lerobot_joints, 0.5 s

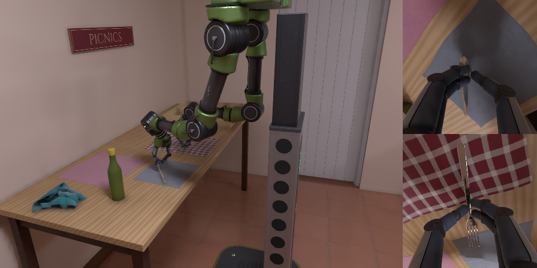R joints 2 -7 99 -11 -54 -163, 488 -254 57, 0 0 -100, -96 27 0, 2, tips 0 -11 145, 12 9 146, -12 9 146. L joints -22 15 75 30 -100 60, 513 -3 61, 20 1 -98, -78 -61 -16, 0, tips 0 10 145, 12 -6 145, -12 -6 146. Torso joints 760. Base. Camera -222 1261 726, 35 -87 -34, -93 -36 -3
{"right_j1.pos": 2.3, "right_j2.pos": -6.6, "right_j3.pos": 98.9, "right_j4.pos": -10.8, "right_j5.pos": -53.5, "right_j6.pos": -163.3, "right_grip.pos": 2, "right_thumb_x.pos": 0.0, "right_thumb_y.pos": -10.7, "right_thumb_z.pos": 145.0, "right_index_x.pos": 11.5, "right_index_y.pos": 8.6, "right_index_z.pos": 146.3, "right_middle_x.pos": -11.5, "right_middle_y.pos": 8.7, "right_middle_z.pos": 146.4, "left_j1.pos": -22.4, "left_j2.pos": 15.3, "left_j3.pos": 74.7, "left_j4.pos": 29.7, "left_j5.pos": -100.2, "left_j6.pos": 60.0, "left_grip.pos": 0, "left_thumb_x.pos": 0.0, "left_thumb_y.pos": 10.2, "left_thumb_z.pos": 144.7, "left_index_x.pos": 11.5, "left_index_y.pos": -6.2, "left_index_z.pos": 145.5, "left_middle_x.pos": -11.5, "left_middle_y.pos": -5.7, "left_middle_z.pos": 145.5, "t1.pos": 759.7, "forward.pos": 0.0, "left.pos": 0.0, "turn_left.pos": 0.0}

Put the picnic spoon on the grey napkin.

{"right_j1.pos": 5.8, "right_j2.pos": -6.4, "right_j3.pos": 98.7, "right_j4.pos": -9.3, "right_j5.pos": -52.9, "right_j6.pos": -165.2, "right_grip.pos": 0, "right_thumb_x.pos": 0.0, "right_thumb_y.pos": -2.5, "right_thumb_z.pos": 141.8, "right_index_x.pos": 11.5, "right_index_y.pos": 1.0, "right_index_z.pos": 143.0, "right_middle_x.pos": -11.5, "right_middle_y.pos": 1.7, "right_middle_z.pos": 143.3, "left_j1.pos": -30.1, "left_j2.pos": 18.1, "left_j3.pos": 70.6, "left_j4.pos": 19.1, "left_j5.pos": -101.9, "left_j6.pos": 46.5, "left_grip.pos": 0, "left_thumb_x.pos": 0.0, "left_thumb_y.pos": 2.2, "left_thumb_z.pos": 141.6, "left_index_x.pos": 11.5, "left_index_y.pos": 0.1, "left_index_z.pos": 142.5, "left_middle_x.pos": -11.5, "left_middle_y.pos": 1.6, "left_middle_z.pos": 142.1, "t1.pos": 759.7, "forward.pos": -0.1, "left.pos": 0.0, "turn_left.pos": 0.0}
